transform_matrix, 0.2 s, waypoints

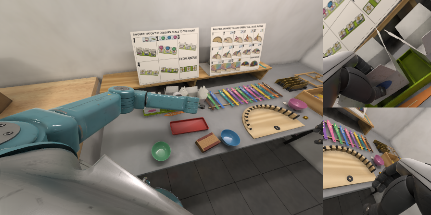R 605 -407 969, 15 -7 -99, 97 -19 16, 37, tips 15 21 124, 22 73 125, 4 73 125. L 584 187 861, 15 23 -96, -68 -68 -27, 0, tips 15 -40 124, 21 -51 125, 4 -54 125. Base. Head 29 49. Camera 138 38 1358, 58 32 -75, 48 -88 0
right matrix: 0.194 0.969 0.154 0.605 0.980 -0.186 -0.070 -0.407 -0.040 0.164 -0.986 0.969; gripper: 0.037; thumb: 0.015 0.021 0.124; index: 0.022 0.073 0.125; middle: 0.004 0.073 0.125
left matrix: 0.716 -0.681 0.154 0.584 -0.696 -0.680 0.228 0.187 -0.050 -0.271 -0.961 0.861; gripper: 0.000; thumb: 0.015 -0.040 0.124; index: 0.021 -0.051 0.125; middle: 0.004 -0.054 0.125
base: 0.000 0.000 0.000
head: 0.504 0.847

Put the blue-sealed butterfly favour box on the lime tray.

right matrix: 0.195 0.969 0.153 0.605 0.980 -0.186 -0.070 -0.407 -0.040 0.164 -0.986 0.969; index: 0.022 0.072 0.125
left matrix: 0.715 -0.682 0.154 0.583 -0.697 -0.680 0.228 0.185 -0.051 -0.271 -0.961 0.852; thumb: 0.016 -0.052 0.119; index: 0.020 -0.042 0.121; middle: 0.004 -0.051 0.123
head: 0.502 0.846
